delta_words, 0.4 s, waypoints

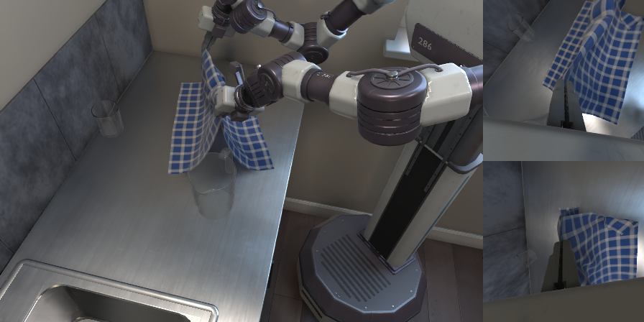R -116 691 1041, -43 90 11, 90 40 19, 2. L -63 688 741, -52 75 42, 86 44 27, 2. Camera 869, 0 76 64, 100 0 0

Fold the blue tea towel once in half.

R left 80 up 77 near 14 tipnear 1 ccw 1 tipleft 6 close 2 L left 77 up 77 near 13 tipaway 1 ccw 1 tipleft 13 open 3
